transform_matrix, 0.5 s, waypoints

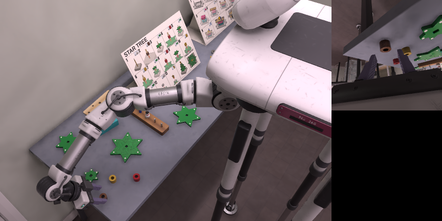R 497 435 844, -31 -54 -78, 87 -50 0, 50. Base. Camera -4 722 1948, 36 -53 -77, -83 -56 -1
matrix: 0.390 0.868 -0.307 0.497 0.681 -0.497 -0.538 0.435 -0.620 0.001 -0.785 0.844; gripper: 0.050
base: 0.000 0.000 0.000

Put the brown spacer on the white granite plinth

matrix: 0.395 0.867 -0.303 0.498 0.683 -0.498 -0.535 0.435 -0.614 0.004 -0.789 0.817; gripper: 0.010
